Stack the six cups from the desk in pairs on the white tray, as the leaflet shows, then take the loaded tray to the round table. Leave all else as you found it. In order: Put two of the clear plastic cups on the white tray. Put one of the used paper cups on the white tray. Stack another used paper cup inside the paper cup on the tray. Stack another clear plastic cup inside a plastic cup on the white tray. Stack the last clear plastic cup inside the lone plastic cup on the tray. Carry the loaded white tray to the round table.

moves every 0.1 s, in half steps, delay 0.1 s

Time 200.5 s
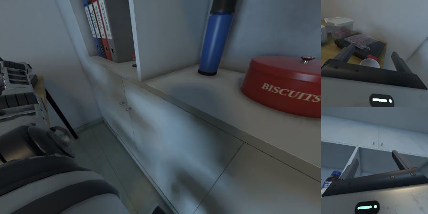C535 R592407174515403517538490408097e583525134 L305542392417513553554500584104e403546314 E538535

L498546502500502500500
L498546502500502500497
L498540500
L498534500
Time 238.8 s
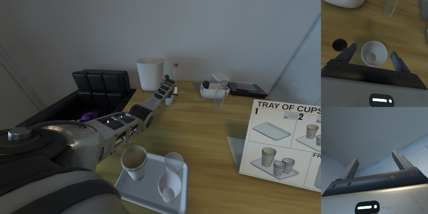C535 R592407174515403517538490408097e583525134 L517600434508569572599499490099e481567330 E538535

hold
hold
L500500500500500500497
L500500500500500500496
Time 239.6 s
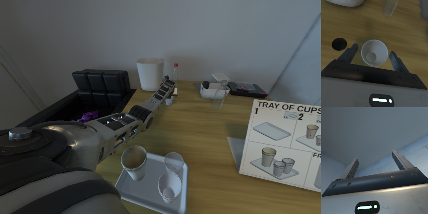C535 R592407174515403517538490408097e583525134 L517601434508569572599499490092e481567329 E538535

hold
L500500500500500500497
hold
L500500500500500500497
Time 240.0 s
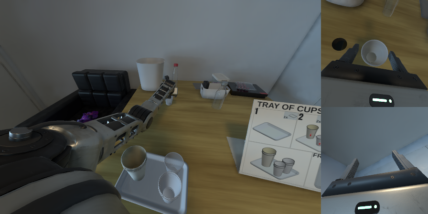C535 R592407174515403517538490408097e583525134 L517601434508569572599499490086e481567329 E538535

hold
L500500500500500500497
hold
L500500500500500500497
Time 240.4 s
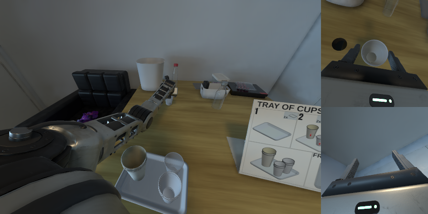C535 R592407174515403517538490408097e583525134 L517601434508569572599499490080e481567329 E538535

hold
L500500500500500500497
hold
L500500500500500500497
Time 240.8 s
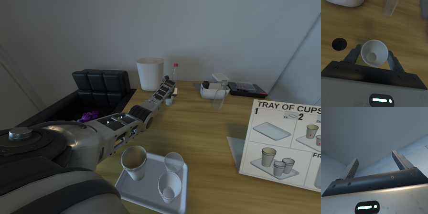C535 R592407174515403517538490408097e583525134 L517601434508569572599499490074e481567329 E538535

hold
L500500500500500500497
hold
L500500500500500500497
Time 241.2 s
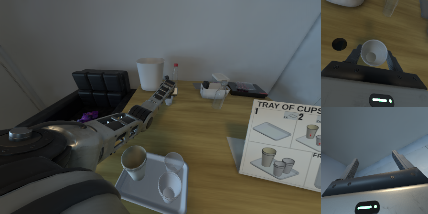C535 R592407174515403517538490408097e583525134 L517601434508569572599499490068e481567329 E538535

hold
hold
hold
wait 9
L500490500
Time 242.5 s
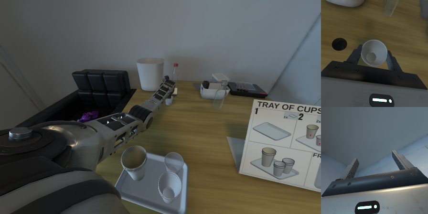C535 R592407174515403517538490408097e583525134 L517601434508569572599499490066e481567329 E538535

L500480500
L498468500
L498460500
L498452500
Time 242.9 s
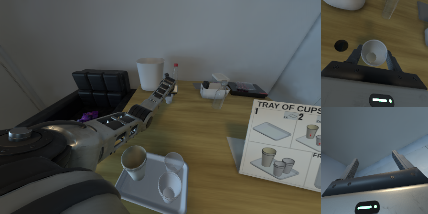C535 R592407174515403517538490408097e583525134 L516594434508569572599499490066e481566330 E538535

L500448500e508486504
L506448498
L514448496
L520448494
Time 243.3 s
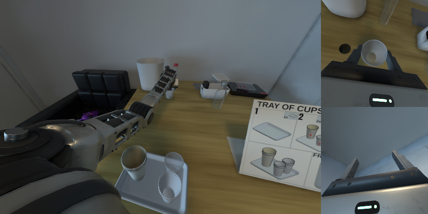C535 R592407174515403517538490408097e583525134 L518583433508569572599499490066e483563331 E538535

L526448490
L532450488
L538452487
L546456485
